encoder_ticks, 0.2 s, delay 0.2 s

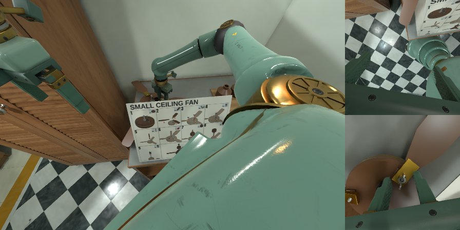R joints 96 53 -121 87 112 -70 136, 486 -361 885, 0 0 -100, -99 -12 0, 40. L joints 120 12 -89 92 153 -117 58, 404 -4 1208, 0 0 -100, -89 -46 0, 110. Torso joints 370. Base. Head -46 54. Camera 106 -52 1396, 40 -42 -81, -72 -70 0
3145,2651,670,3043,3318,1250,3600,40,3414,2180,1038,3098,3793,720,2710,110,370,0,0,2048,1526,2668

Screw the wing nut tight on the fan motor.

3114,2665,726,3044,3306,1213,3017,40,3416,2180,1038,3098,3795,720,2710,110,369,0,0,2048,1527,2667
